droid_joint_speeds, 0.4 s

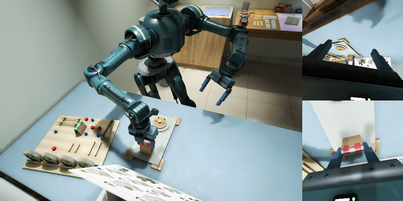R joints 83 73 -85 82 89 -87 71, 459 -491 66, 0 1 -100, 88 47 1, 56. L joints 85 11 -82 76 104 -68 -40, 485 -107 127, -10 -56 -82, 98 -18 0, 110. Torso joints 345. Base. Camera 825 -676 712, -61 40 -69, 61 79 -9

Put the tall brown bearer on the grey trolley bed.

[0.00, 0.00, 0.00, 0.00, 0.01, -0.01, 0.00, 0.29, 0.00, 0.00, 0.00, 0.00, 0.00, 0.00, 0.00, 0.00, 0.000, 0.000, 0.000, 0.000]
